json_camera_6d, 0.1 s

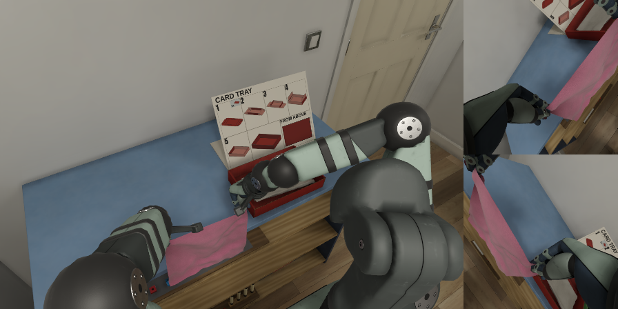R 27 150 839, 10 80 60, -60 -43 68, 0, tips 12 37 104, 19 42 106, 2 42 105, -11 38 102. L -164 221 771, 6 81 58, 36 53 -77, 0, tips 13 -39 104, 21 -44 106, 3 -40 106, -11 -38 102. Base. Camera 911, 0 -71 -71
{"right": {"position": [0.027, 0.150, 0.839], "rotation": [-0.797, 0.423, -0.431, -0.596, -0.434, 0.676], "gripper": 0.000, "thumb": [0.012, 0.037, 0.104], "index": [0.019, 0.042, 0.106], "middle": [0.002, 0.042, 0.105], "ring": [-0.011, 0.038, 0.102]}, "left": {"position": [-0.164, 0.221, 0.771], "rotation": [0.932, -0.257, 0.255, 0.357, 0.527, -0.771], "gripper": 0.000, "thumb": [0.013, -0.039, 0.104], "index": [0.021, -0.044, 0.106], "middle": [0.003, -0.040, 0.106], "ring": [-0.011, -0.038, 0.102]}, "base": [0.000, 0.000, 0.000]}

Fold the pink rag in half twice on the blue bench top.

{"right": {"position": [0.025, 0.148, 0.843], "rotation": [-0.794, 0.429, -0.431, -0.599, -0.429, 0.676], "gripper": 0.000, "thumb": [0.015, 0.057, 0.095], "index": [0.016, 0.028, 0.099], "middle": [0.004, 0.036, 0.102], "ring": [-0.011, 0.039, 0.102]}, "left": {"position": [-0.167, 0.219, 0.774], "rotation": [0.932, -0.257, 0.256, 0.357, 0.529, -0.770], "gripper": 0.000, "thumb": [0.015, -0.058, 0.095], "index": [0.016, -0.028, 0.099], "middle": [0.004, -0.034, 0.102], "ring": [-0.011, -0.038, 0.102]}, "base": [0.000, 0.000, 0.000]}
